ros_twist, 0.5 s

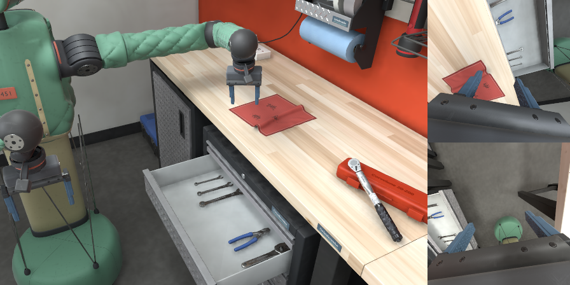R 782 2 502, 0 0 -100, 0 -100 0, 110. L 565 673 521, -8 13 -99, -57 -82 -6, 70. Camera 1556 49 1139, -74 38 -56, 45 89 1

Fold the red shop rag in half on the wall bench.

right_twist: {linear: {x: 0.000, y: 0.000, z: 0.000}, angular: {x: 0.00, y: 0.00, z: 0.00}}
right_gripper: {position: 0.110}
left_twist: {linear: {x: 0.008, y: 0.087, z: -0.080}, angular: {x: 0.13, y: 0.12, z: -0.66}}
left_gripper: {position: 0.056}
